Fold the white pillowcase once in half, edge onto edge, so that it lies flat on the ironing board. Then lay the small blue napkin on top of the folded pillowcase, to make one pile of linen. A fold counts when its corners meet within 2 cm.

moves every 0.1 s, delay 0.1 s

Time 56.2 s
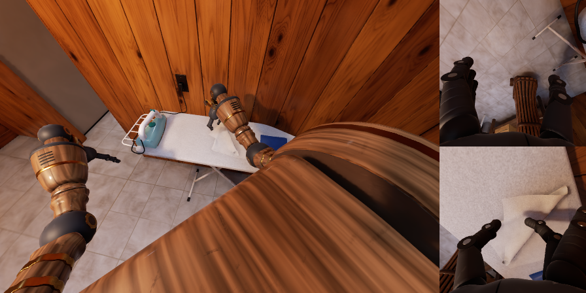C553 R492657407491599507563500577041t500470645i523602629m500529647r477602630e536618329 L359654333500600500583500556126t500576645i523426647m500426647r477426647e407606263

R496500506
R499499501
R500499499
L500499498
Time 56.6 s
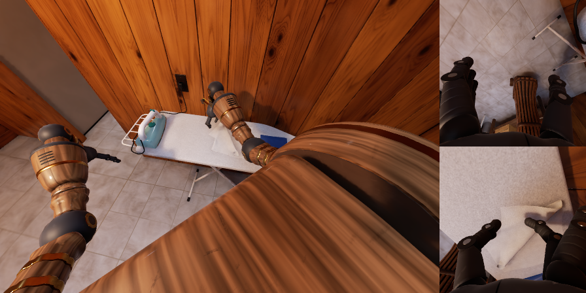C553 R490657411491599507559500581041t500470645i523602629m500529647r477602630e533616331 L360654333500600500583500556126t500576645i523426647m500426647r477426647e407606263

hold
R500501500t500498500m500501500
R499508499498501498500
R499516499496502496500
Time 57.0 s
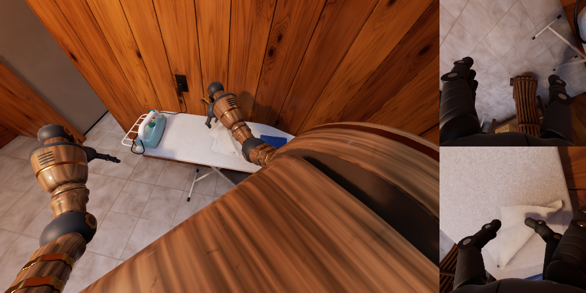C553 R490657411491599507559499581041t500470645i523602629m500529647r477602630e533616331 L359654333500600500583500556126t500576645i523426647m500426647r477426647e407606263

R498524499495502494500
R498528499496502494500
R498526499498501496500
R500520499
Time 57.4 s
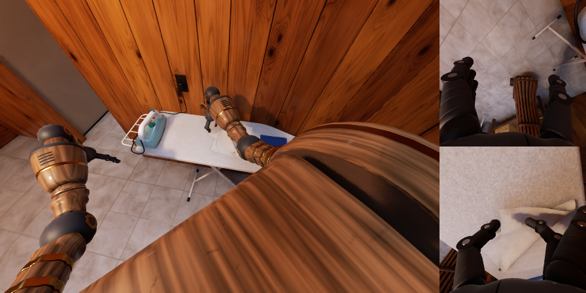C553 R489667410498600501561500579043t500468645i523602629m500530647r477602630e527613333 L359654333500600500583500556126t500576645i523426647m500426647r477426647e407606262

R501513499
R501508499
R500504500
hold
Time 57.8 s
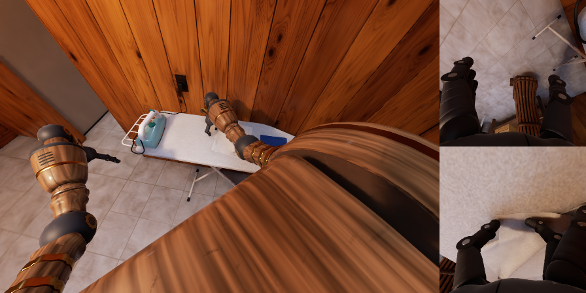C553 R489673410500600501561500579043t500468645i523602629m500529646r477602630e526613333 L359653333500600500583500556126t500576645i523426647m500426647r477426647e407606263

hold
hold
R500503500t500505500m500496500
R501502501 L500500501
R502502502m500496500
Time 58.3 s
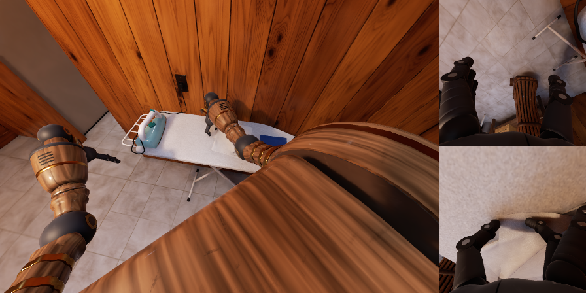C553 R489673411500600501561500579043t500468645i523602629m500529646r477602630e526613333 L359653333500600500583500556126t500576645i523426647m500426647r477426647e407606263

R502502503t500505500m500496500
R503502503t500505500m500496501
R503501503t500505500m500496501
R503502503t500505500m500496501
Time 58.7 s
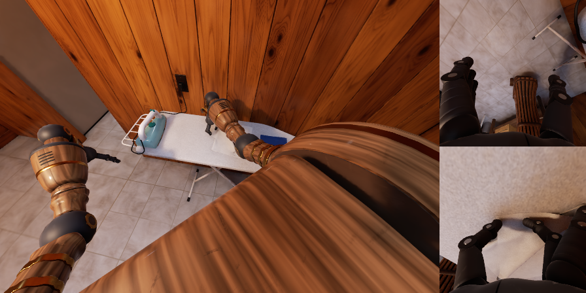C553 R490673412499600500561500579034t500472645i523602629m500525646r477602630e526612334 L359654333500600500583500556126t500576645i523426647m500426647r477426647e407606263

R503502502t500505500m500495500
R503502502t500505500m500495500
R503502503t500505500m500495500
R503503503t500506500m500495500
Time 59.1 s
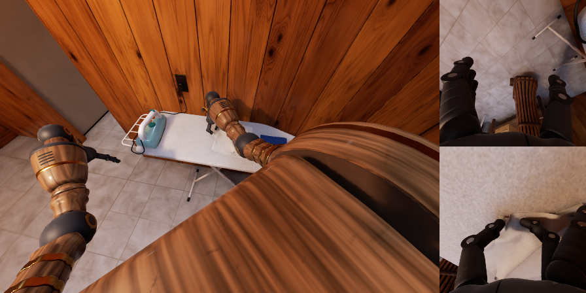C553 R490673413500600501561500579025t500477645i523602629m500519647r477602630e526611334 L359654333500600500583500556126t500576645i523426647m500426647r477426647e407606263

R504503503m500495500
R504502503t500506500m500495500
R504502503t500506500m500495500
R503503503t500506500m500495500
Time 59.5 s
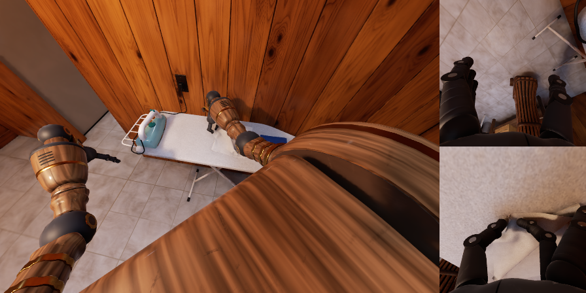C553 R491673414499600500561500579015t500481645i523602629m500514647r477602630e527610336 L359654333500600500583500556126t500576645i523426647m500426647r477426647e407606263

Rt500506500m500495500
Rt500506500m500495500
Rt500506499m500495500
Rt500507499m500495500
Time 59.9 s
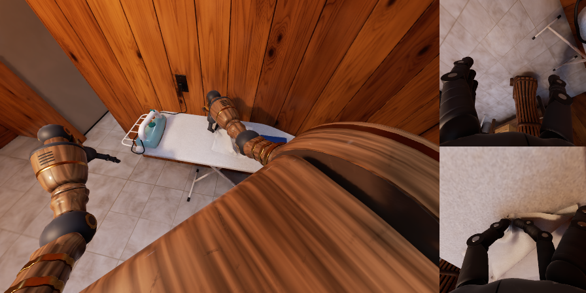C553 R492673415499600500561500579005t500485646i523602629m500509647r477602630e526609336 L359654333500600500583500556126t500576645i523426647m500426647r477426647e407606263

Rm500495500
R502502500t500506500m500494500
Rt500502499m500497499
Rt500513494i500498501m500483491r500499501
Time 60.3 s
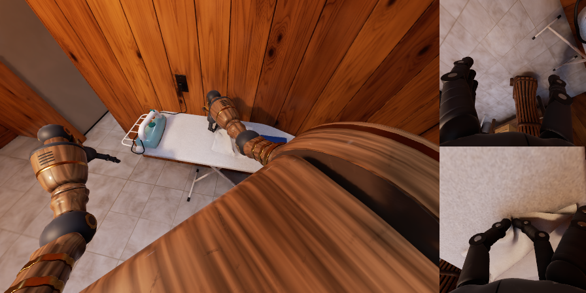C553 R492673415499600501561500579000t500488646i523602629m500505648r477602630e526610336 L359654333500600500583500556126t500576645i523426647m500426647r477426647e407606263

Rt500523488i500496504m500469480r500496504
R501504499t500529484i500494505m500461472r500493506
R502505499i500494505r500492506
R502506500i500494505r500493505
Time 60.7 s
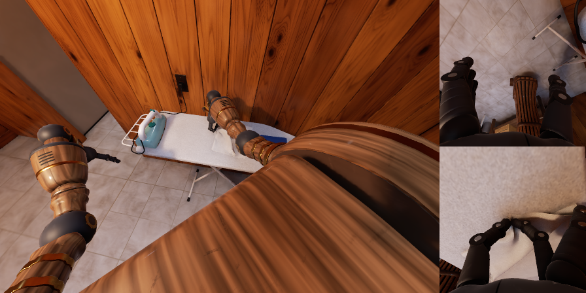C553 R492673415499600501561500579000t500488646i523598633m500504647r477598633e527610336 L359654333500600500583500556126t500576645i523426647m500426647r477426647e407606263

R502507500i500494505r500494505
Ri500493505r500493504
Ri500495503r500493504
Ri500497502r500494504
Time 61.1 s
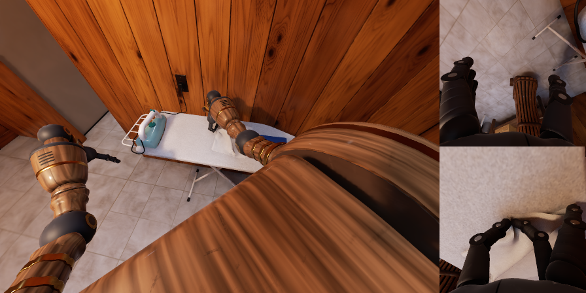C553 R492673415499600501561500579000t500488646i523591639m500504647r477589639e526609336 L359653333500600500583500556126t500576645i523426647m500426647r477426647e407606263

Ri500497502r500493504
Ri500495503r500494503
Ri500497502r500497501
Rr500498501
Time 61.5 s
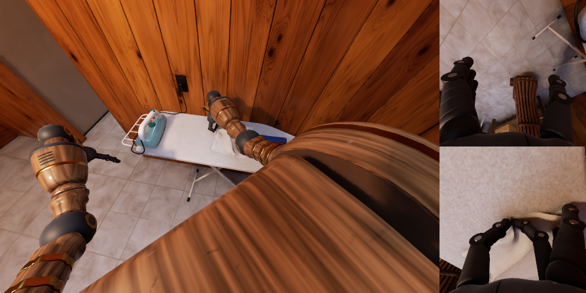C553 R492673415499600501561500579000t500488646i523586642m500504647r477581644e526609337 L359653333500600500583500556126t500576645i523426647m500426647r477426647e407606263

Ri500499500r500497501
R502505500i500499500
R502503500
R502500500i500497501
R502497500i500496502
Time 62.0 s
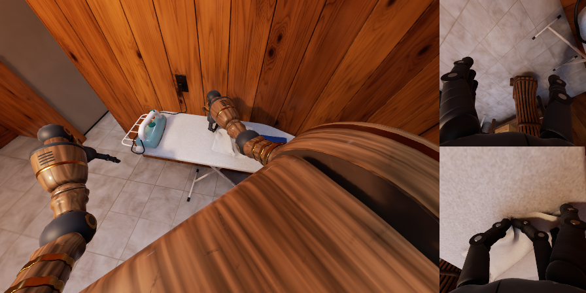C553 R492673415499600501561500579000t500488646i523585642m500504647r477578645e527609336 L359654333500600500583500556126t500576645i523426647m500426647r477426647e407606263

R501492500i500495502
R501489500i500496502
R501489500i500496501
R501490501i500498501
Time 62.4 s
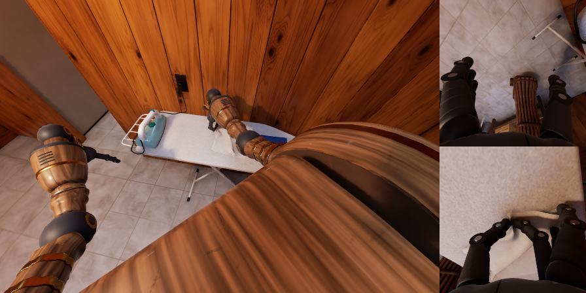C553 R492670414500600501561500579000t500488646i523580644m500504647r477578645e527610335 L359653333500600500583500556126t500576645i523426647m500426647r477426647e407606263

R501492501
hold
hold
R503497500499505500500
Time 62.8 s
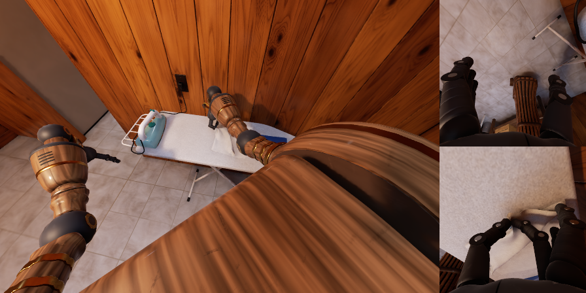C553 R492667415500600501561500579000t500488646i523578645m500504647r477578645e528610336 L359654333500600500583500556126t500576645i523426647m500426647r477426647e407606263

R507493501499510500500
R511491502500514500500
R514490502500516500500
R518488502499517500500
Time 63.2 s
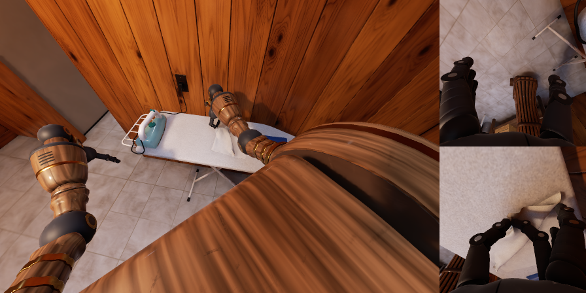C553 R495665415500600500571500570000t500488646i523578645m500504647r477578645e530609336 L359654333500600500583500556126t500576645i523426647m500426647r477426647e407606262

R521488502499517500500
R522489504500518500500
R522491505500518500500
R525493505500517500500
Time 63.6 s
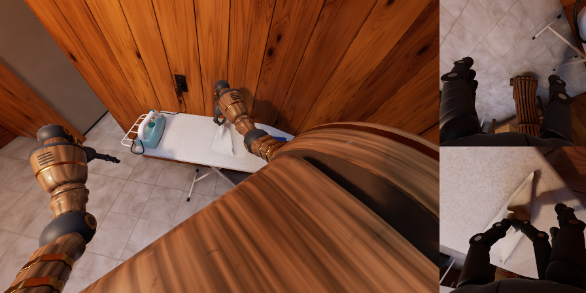C553 R503660417500600500587500549000t500488646i523578645m500504647r477578645e535610338 L359653333500600500583500556126t500576645i523426647m500426647r477426647e407606263

R528495504500517500500
R526496503500515500500
R522496503500513500500
R518497502500510500500
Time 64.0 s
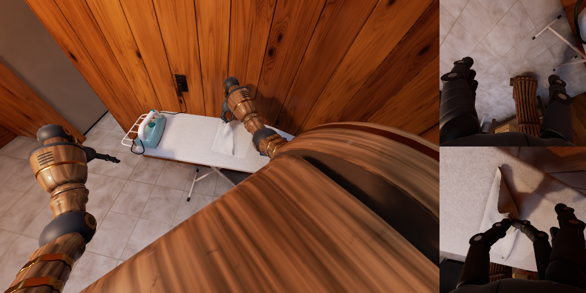C553 R515658418500600500597500526000t500488646i523578645m500504647r477578645e544609338 L359654333500600500583500556126t500576645i523426647m500426647r477426647e407606262

R511499501500506500500
R505500501
R501499500
hold
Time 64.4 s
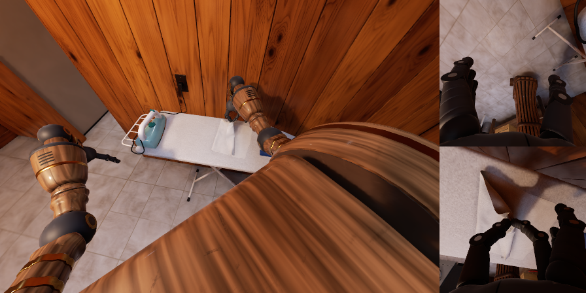C553 R520657419500600500599500516000t500488646i523578645m500504647r477578645e548609339 L359654333500600500583500556126t500576645i523426647m500426647r477426647e407606263

hold
hold
hold
R500500500500501500500
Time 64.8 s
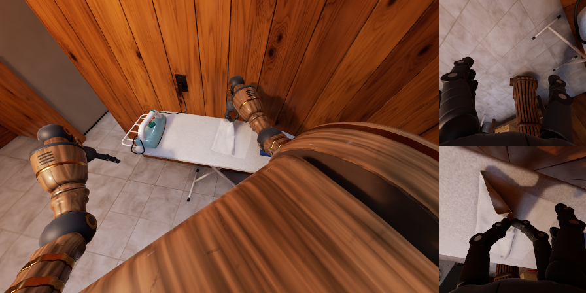C553 R520657419500600500599500516000t500488646i523578645m500504647r477578645e548609339 L359654333500600500583500556126t500576645i523426647m500426647r477426647e407606263

R503501500500503500500
R509503501500506500500
R516506503500510500500
R522508504500514500500
